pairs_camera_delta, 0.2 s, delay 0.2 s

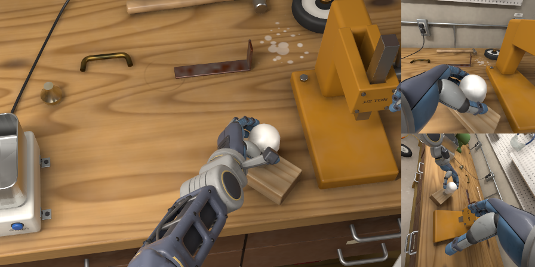R 338 -19 965, -1 53 85, -80 -51 31, 81, tips 13 -10 103, 18 89 104, 3 89 105, -11 90 102. L 109 15 1130, 69 7 72, 43 76 -49, 65, tips 13 -1 105, 18 -78 105, 3 -80 106, -11 -75 103. Camera 1082, 1 -53 -85

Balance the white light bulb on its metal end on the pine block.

R: position x=+0 y=+0 z=+0 rotation rx=+0.0 ry=+0.0 rz=+0.0 | L: position x=-4 y=+0 z=-5 grip=+12 thumb thumb_x=+0 thumb_y=+6 thumb_z=+0 index index_x=+0 index_y=-5 index_z=+0 middle middle_x=+0 middle_y=-4 middle_z=+0 ring ring_x=+0 ring_y=-8 ring_z=-1
